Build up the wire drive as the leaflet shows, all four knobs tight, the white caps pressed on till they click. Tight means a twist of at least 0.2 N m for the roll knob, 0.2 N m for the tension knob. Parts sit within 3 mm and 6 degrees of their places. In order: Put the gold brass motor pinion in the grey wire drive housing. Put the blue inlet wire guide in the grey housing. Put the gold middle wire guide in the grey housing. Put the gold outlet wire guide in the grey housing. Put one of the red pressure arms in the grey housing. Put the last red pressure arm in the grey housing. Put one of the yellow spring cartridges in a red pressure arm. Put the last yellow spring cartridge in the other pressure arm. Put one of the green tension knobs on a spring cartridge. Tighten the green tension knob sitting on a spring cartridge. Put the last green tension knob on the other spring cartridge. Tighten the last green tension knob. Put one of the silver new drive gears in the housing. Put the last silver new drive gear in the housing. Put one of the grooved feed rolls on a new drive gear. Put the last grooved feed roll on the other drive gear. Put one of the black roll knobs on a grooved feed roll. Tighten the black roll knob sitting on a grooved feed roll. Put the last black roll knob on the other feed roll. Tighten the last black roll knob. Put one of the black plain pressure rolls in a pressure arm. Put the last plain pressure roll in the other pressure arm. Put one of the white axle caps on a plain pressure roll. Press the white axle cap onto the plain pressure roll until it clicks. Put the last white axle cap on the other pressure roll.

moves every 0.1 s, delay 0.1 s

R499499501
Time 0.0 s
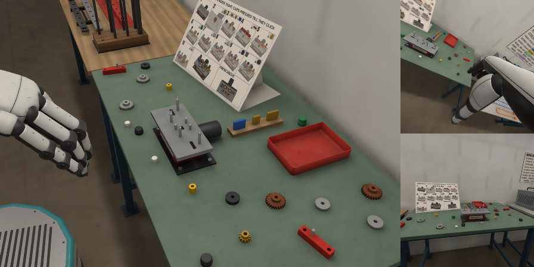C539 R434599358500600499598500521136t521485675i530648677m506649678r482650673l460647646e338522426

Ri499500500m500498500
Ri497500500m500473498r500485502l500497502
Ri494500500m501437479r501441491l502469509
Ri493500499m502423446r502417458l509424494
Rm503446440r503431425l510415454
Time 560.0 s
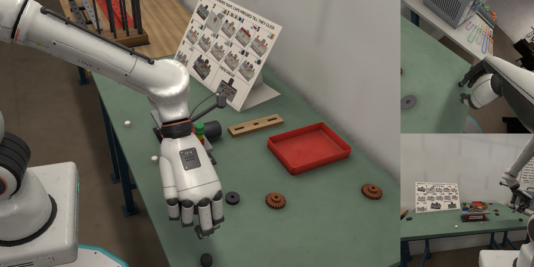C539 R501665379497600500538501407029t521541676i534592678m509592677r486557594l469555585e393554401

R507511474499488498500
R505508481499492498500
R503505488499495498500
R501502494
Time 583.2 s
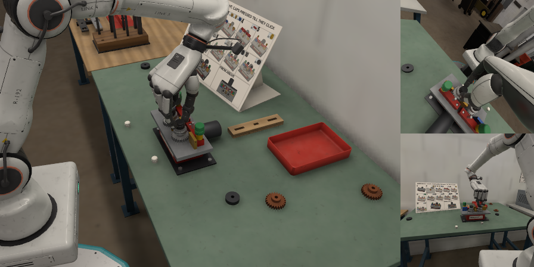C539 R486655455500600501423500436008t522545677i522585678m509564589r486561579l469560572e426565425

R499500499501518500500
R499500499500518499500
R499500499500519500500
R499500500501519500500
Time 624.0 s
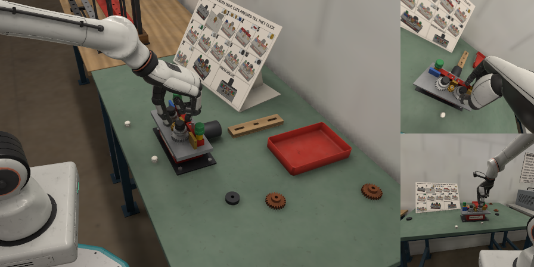C539 R487653456500600498593501537017t521539677i521594678m509562605r486557594l470556585e372557391

R501499499501482500500
R501499499501482500500
R500500499501481500500
R500500499501479500500
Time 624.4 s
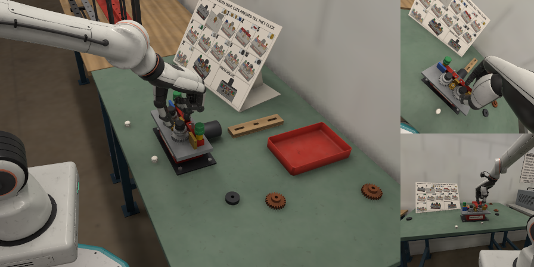C539 R487653456501600498579501561017t521539677i521594678m509562605r486557594l470556585e373556394

R500499499501477501500
R501499500502475501500
R501500500502472501500
R501500499501470501500
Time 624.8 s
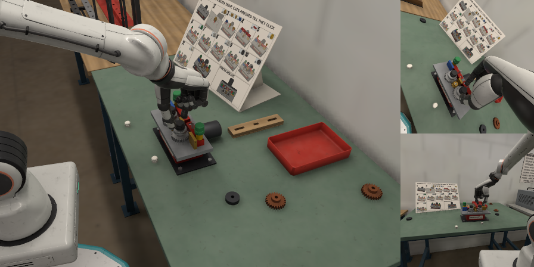C539 R487653456502600499553500585017t521539677i521594678m509562605r486557594l470556585e380555398

R501500499500466501500
R500500499500461501500
R501500499500460502500
R501500499500462502500
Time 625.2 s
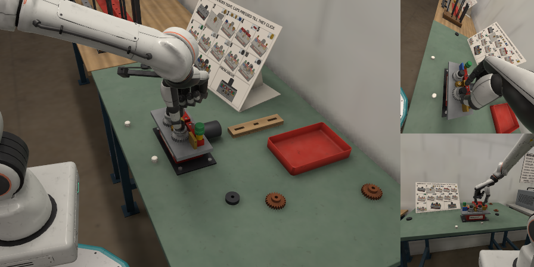C539 R487653456503600500503500600017t521539677i521594678m509562605r486557594l470556585e395554402

R501502499500468502500
R500506499500475502500
R500508499499481502500t500502500i500498500
R500508499499486501500
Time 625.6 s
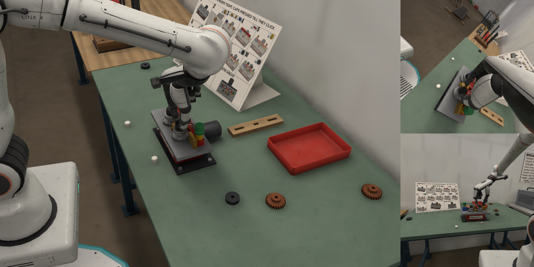C539 R487654456503600501455500589017t521539677i521594678m509562605r486557594l470556585e411557406

R499506500499491501500
R499502500500496501500
R500500499500499501500
hold
